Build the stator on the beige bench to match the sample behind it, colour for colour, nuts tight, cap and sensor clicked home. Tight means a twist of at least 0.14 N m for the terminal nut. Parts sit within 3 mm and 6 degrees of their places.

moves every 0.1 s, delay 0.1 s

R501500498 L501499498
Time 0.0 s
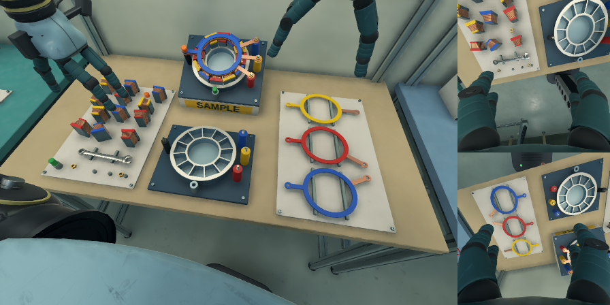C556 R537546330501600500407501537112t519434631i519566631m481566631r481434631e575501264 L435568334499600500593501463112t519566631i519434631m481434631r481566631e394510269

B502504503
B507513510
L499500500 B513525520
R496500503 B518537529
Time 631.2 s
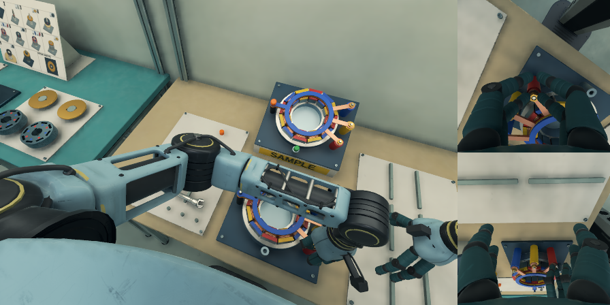C556 R598635276476597511462501408112t519434632i519566631m481566631r481434631e626552201 L558641273501600492400501491004t519511630i519492629m481487631r481513630e485586305

L495498500500527500500
L494499500500528500500
L494499500500528500500
L494499500500528500500
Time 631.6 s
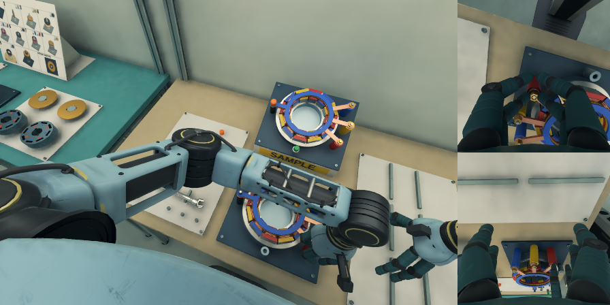C556 R598635276476597511462501408112t519434632i519566631m481566631r481434631e626552201 L556640273499600492402501520004t519511630i519492629m481488631r481513631e486584306

L495499501500527500500
L495499501500527500500
L495499502500527500500
L495499502500527500500
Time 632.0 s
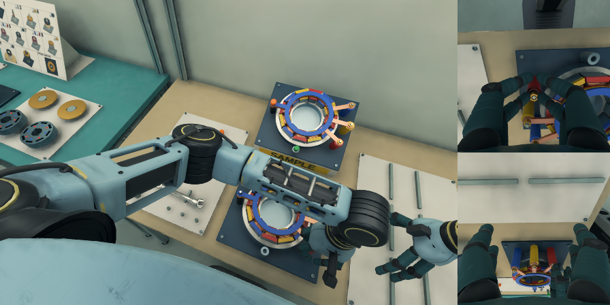C556 R598635276476597511462501408112t519434632i519566631m481566631r481434631e626552201 L555640273497600493412501548004t519511630i519492629m481488631r481514631e486582307

L495499502500527500500
L495499503500527500500
L496499503500527500500
L496499503500527500500
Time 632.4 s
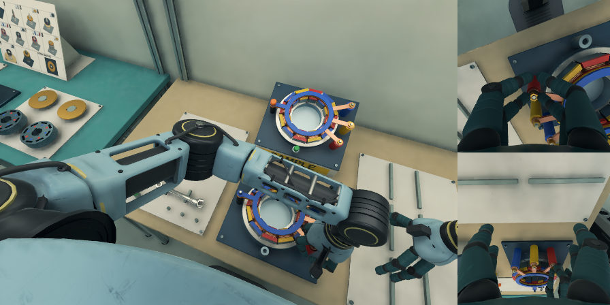C556 R598635276476597511462501408112t519434632i519566631m481566631r481434631e626552201 L554640274495600494427501569004t519511630i519492629m481487631r481513631e486581308

L496500503500527500500
L497500503500528500500
L497499503500528500500
L497499503500527500500
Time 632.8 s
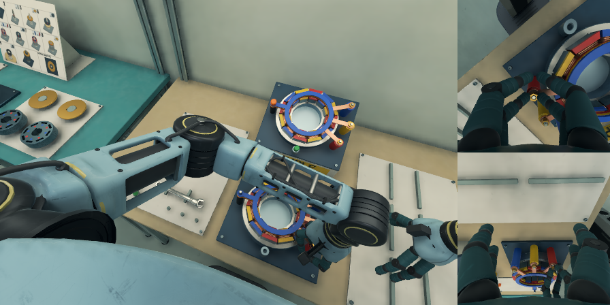C556 R598635276476597511462501408112t519434632i519566631m481566631r481434631e626552202 L553640275493600495454501589004t519511630i519492629m481487631r481513631e487579309

L497499503500527500500e504490503
L497499504500527500500
L498499504501527500500
L498499504500527500500
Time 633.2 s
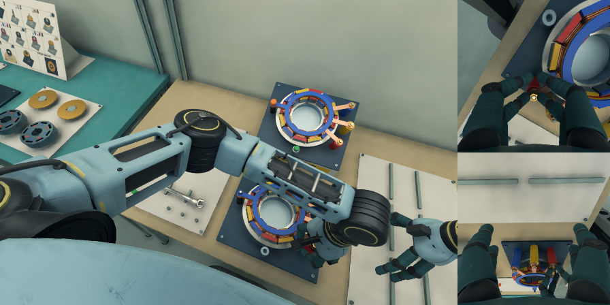C556 R598635276476597511462501408112t519434632i519566631m481566631r481434631e626552201 L552640276492600498482501598004t519511630i519492629m481487631r481513631e488576310

L499499504500527500500
L499499504500527500500
L499499504500527500500
L500500504500528499500
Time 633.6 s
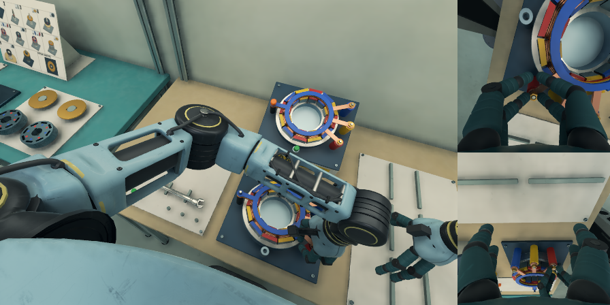C556 R598635276476597511462501408112t519434632i519566631m481566631r481434631e626552201 L552640277491600500508501600004t519511630i519492629m481487631r481513631e489575310

L500500504500528499500
L500500504500527499500
L500500503500527500500
L500500503501527500500
